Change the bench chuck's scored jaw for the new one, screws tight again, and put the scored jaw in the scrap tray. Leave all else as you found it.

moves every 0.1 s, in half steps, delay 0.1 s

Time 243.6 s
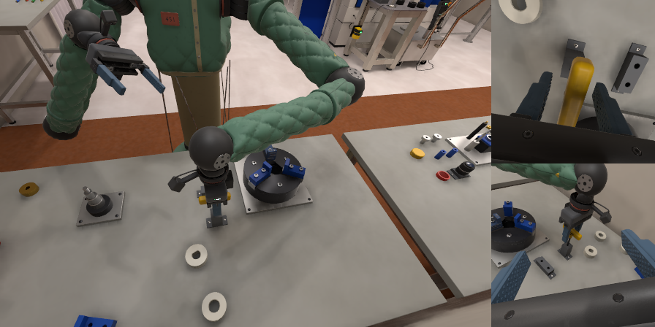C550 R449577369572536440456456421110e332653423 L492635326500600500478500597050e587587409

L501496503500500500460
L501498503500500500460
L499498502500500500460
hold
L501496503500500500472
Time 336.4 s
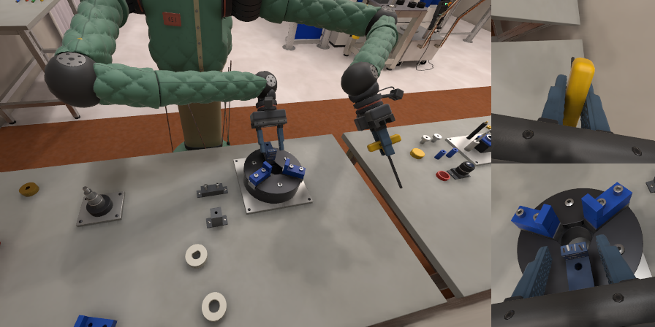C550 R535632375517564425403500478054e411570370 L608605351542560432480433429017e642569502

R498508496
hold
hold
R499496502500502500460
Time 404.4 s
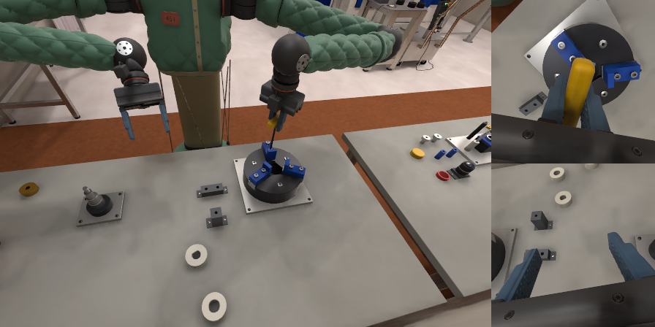C550 R447605360529562428407500462080e306553394 L534610379500600500578500438017e630573459

L498490503500412500500
L496496502500396500500
L497496501500392500500e496500491
L497496501500394500500
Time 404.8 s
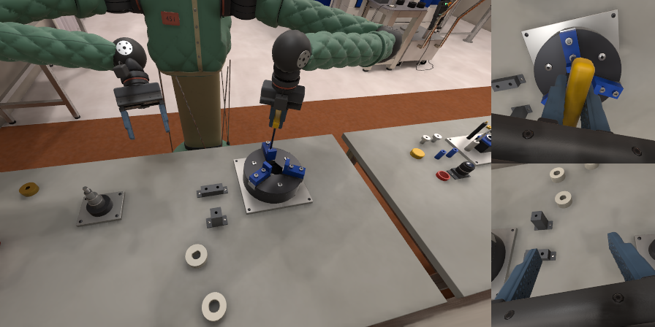C550 R447605360530562428407500462080e306553394 L534608380500600500599500489017e630573459

L498496503500394500500
L498498503500392500500
L496496502500392500500
L496496502500392500500e494502490
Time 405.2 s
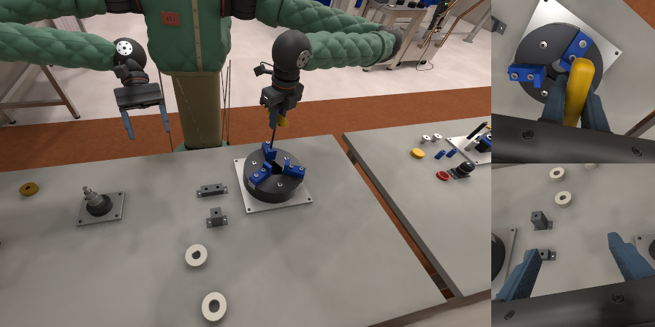C550 R447605360530562428407500462080e306553394 L534608380500600500577500564017e630573459

L497496501500394500500
L497496501500392500500
L496496502500396500500
L497496501500394500500
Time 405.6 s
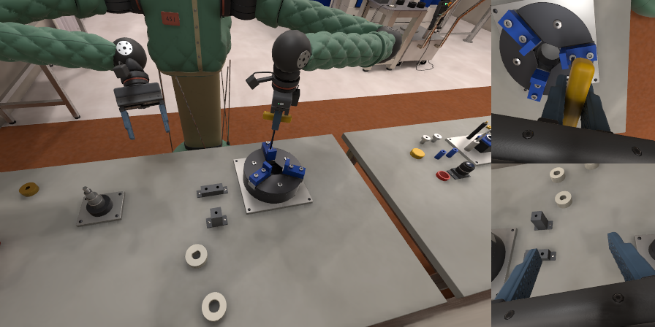C550 R447605360530562428407500462080e306553394 L534608380500600500507500600017e630573458

L497498501500394500500e494500490
L498498503501394498500
L498496503500394500500
L497496501500396500500
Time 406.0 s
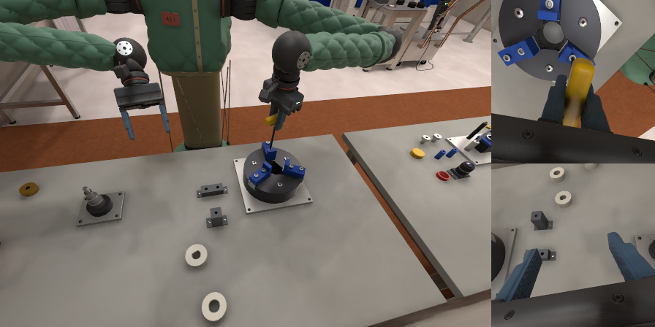C550 R447605360529562428407500462080e306553394 L534608380500600501432499574017e630573458

L497496501500392500500
L497496501501394498500e496502491
L499496502501394498500
L499496502500394500500
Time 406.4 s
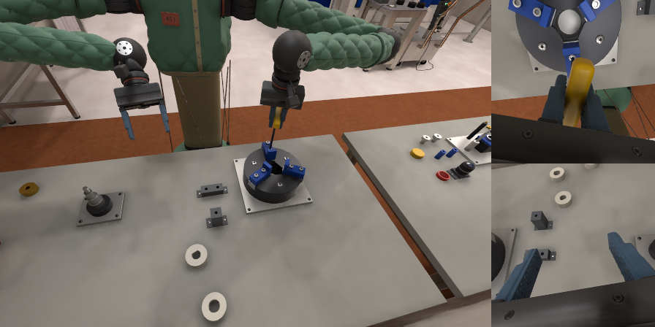C550 R447605360529562428407500462080e306553394 L534608379499600500400499503017e630574458

L498498503500392500500
L498496503501394498500
L497496501501394498500e494502487
L497496501500394500500
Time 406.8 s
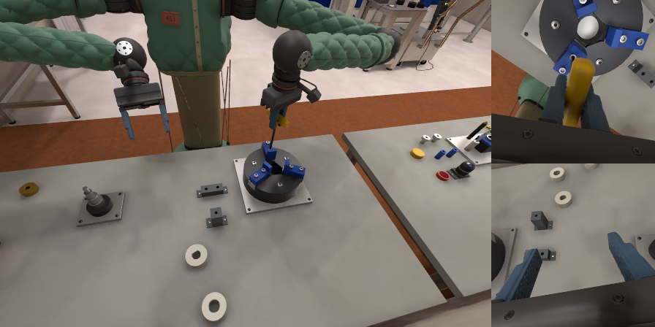C550 R447605360529562428407500462080e306553394 L534608379499600500428500430017e630575458

L499496502500402500500
L498502503500438500500
L498506503
L499506502
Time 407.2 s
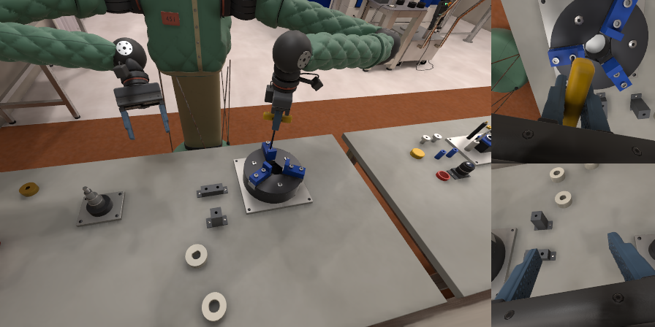C550 R447605360530562428407500462080e306553394 L534608379499600500487500401017e630575459

L497506501500500500500
hold
hold
L497500501500500500500
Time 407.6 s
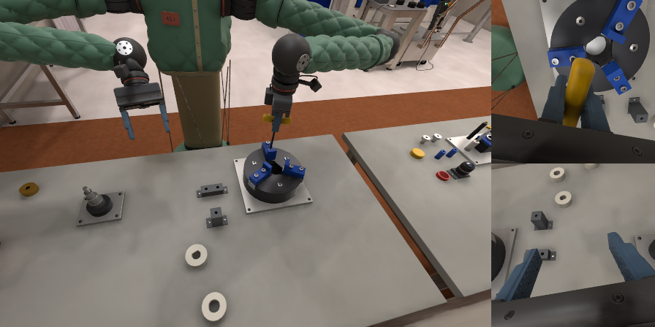C550 R447605360530562428407500462080e306553394 L534610379500600500488500401017e630575459

hold
L496500502500506500500
L498500503500542500500
L498500503500580500500e499498495
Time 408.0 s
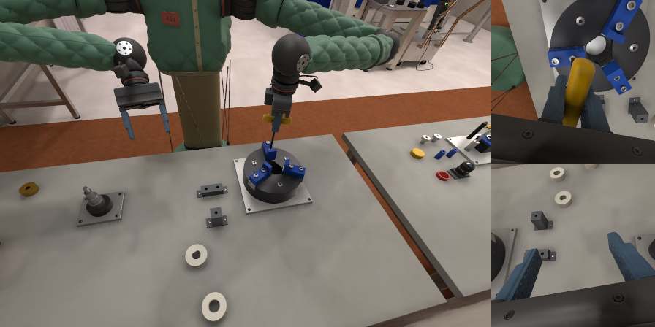C550 R447605360530562428407500462080e306553394 L534610379500600500487500401017e630576458

L496500502500594500500
L496500502500598500500
L497500501500598500500
L497500501500602500500
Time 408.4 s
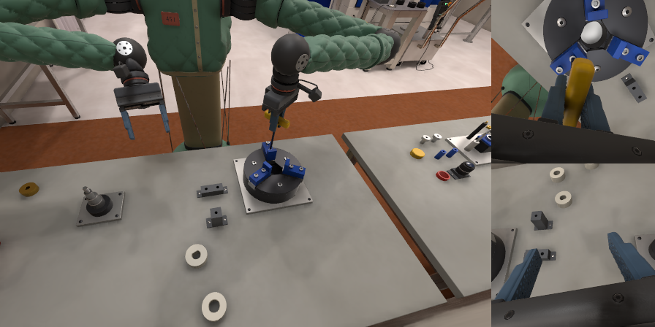C550 R447605360530562428407500462080e306553394 L534610379500600500430500428017e630575458

L496500502499600502500e495500493
L498500503499602502500
L498500503500600500500
L496500502500598500500
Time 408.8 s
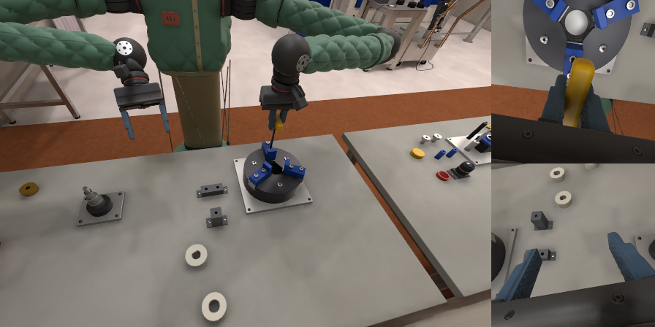C550 R447605360530562428407500462080e306553394 L534610379500600500400500496017e630574459

L496500502500600500500e494500490
L498500503500598500500
L498500503500598500500
L498500503502598501500
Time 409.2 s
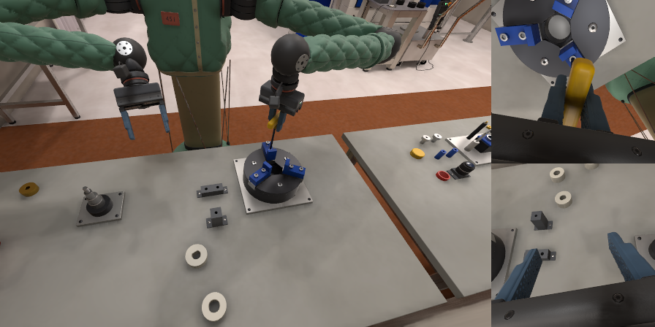C550 R447605360529562428407500462080e306553394 L534610379500600500424500565017e630574459

L498500503502600501500
L498500503500598500500e497498494
L498500503500582500500
L498500503502568501500
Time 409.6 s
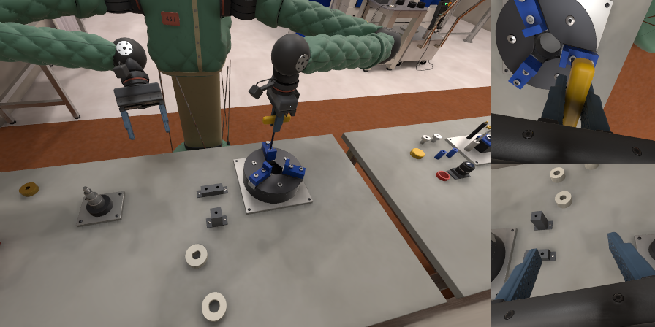C550 R447605360530562428407500462080e306553394 L534610379500600500485500599017e630574459

L498500503502560501500
L498500503501558498500
L498500503501558498500
L498500503502556501500
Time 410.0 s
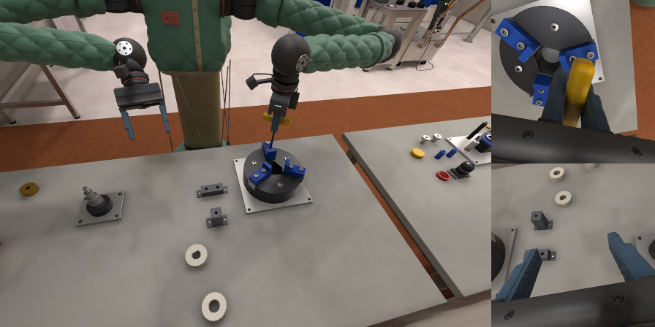C550 R447605360529562428407500462080e306553394 L534610380500600500533500594017e630573459

L499500502502558501500
L498500503500558500500e494496490
L498500503500556500500
L498500503500556500500
